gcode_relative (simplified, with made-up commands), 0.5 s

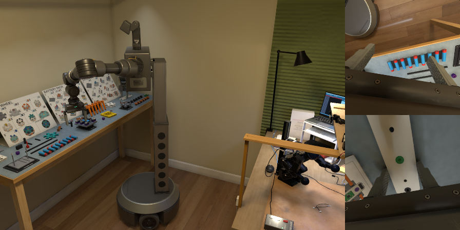R 217 -734 14, 0 0 -100, -85 52 0, 57. L 450 370 203, 0 0 -100, 85 53 0, 110. Base. Camera -3 2101 900, -9 -93 -36, -100 10 0

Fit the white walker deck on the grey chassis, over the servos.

T1 G91 G1 X10.6 Y16.8 Z95.8 A-0.1 B-0.1 C3.5 S46.9
